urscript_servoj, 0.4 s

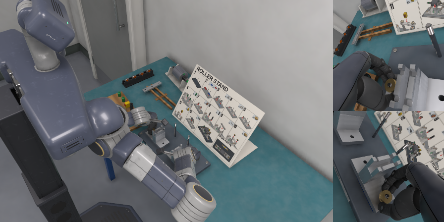R joints 71 73 -132 104 34 -23 34, 400 -205 57, 0 0 -100, 82 57 0, 23, tips 16 28 125, 24 65 126, 6 66 126, -10 40 66, -21 39 60. L joints 72 -37 -84 91 -68 -66 59, 400 49 52, 0 0 -100, -77 -63 0, 25, tips 15 -27 124, 24 -66 126, 7 -67 125, -10 -40 66, -21 -40 59. Torso joints 735. Base. Camera -109 -733 1130, 42 56 -71, 79 -61 0
servoj([1.2379, 1.2662, -2.3024, 1.8203, 0.5897, -0.3929, 0.5967]) # right
rq_move(195) # right
set_thumb([0.016, 0.028, 0.125]) # right
set_index([0.024, 0.065, 0.126]) # right
set_middle([0.006, 0.066, 0.126]) # right
set_ring([-0.010, 0.040, 0.066]) # right
set_little([-0.021, 0.039, 0.060]) # right
servoj([1.2570, -0.6455, -1.4666, 1.5898, -1.1916, -1.1458, 1.0376]) # left
rq_move(189) # left
set_thumb([0.015, -0.027, 0.124]) # left
set_index([0.024, -0.066, 0.126]) # left
set_middle([0.007, -0.067, 0.125]) # left
set_ring([-0.010, -0.040, 0.066]) # left
set_little([-0.021, -0.040, 0.059]) # left
set_torso([0.735])
set_base([0.000, 0.000, 0.0000])

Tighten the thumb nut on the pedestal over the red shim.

servoj([1.3619, 1.1404, -2.2633, 1.8704, 0.4665, -0.5499, 0.6602]) # right
rq_move(246) # right
set_thumb([0.019, 0.062, 0.110]) # right
set_index([0.021, 0.047, 0.119]) # right
set_middle([0.005, 0.049, 0.117]) # right
set_ring([-0.010, 0.040, 0.063]) # right
set_little([-0.021, 0.039, 0.057]) # right
servoj([1.1759, -0.6115, -1.4230, 1.6410, -1.1084, -1.1138, 0.9290]) # left
rq_move(216) # left
set_thumb([0.016, -0.037, 0.122]) # left
set_index([0.023, -0.061, 0.124]) # left
set_middle([0.006, -0.063, 0.124]) # left
